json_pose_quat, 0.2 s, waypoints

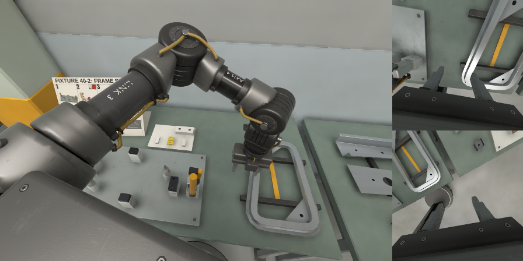R 343 -457 401, 0 0 -100, 0 -100 0, 66. L 439 -26 179, -1 0 -100, 18 -98 0, 63. Base. Head 22 50. Camera 121 28 720, 60 24 -77, 38 -93 0
{"right": {"position": [0.343, -0.457, 0.401], "rotation": [0.000, 1.000, 0.000, 0.000], "gripper": 0.066}, "left": {"position": [0.439, -0.026, 0.179], "rotation": [0.001, -0.996, -0.089, 0.003], "gripper": 0.063}, "base": [0.000, 0.000, 0.000], "head": [0.386, 0.871]}

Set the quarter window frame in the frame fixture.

{"right": {"position": [0.343, -0.456, 0.401]}, "left": {"position": [0.450, -0.075, 0.171], "rotation": [0.002, -0.999, -0.051, 0.000], "gripper": 0.065}, "head": [0.384, 0.871]}
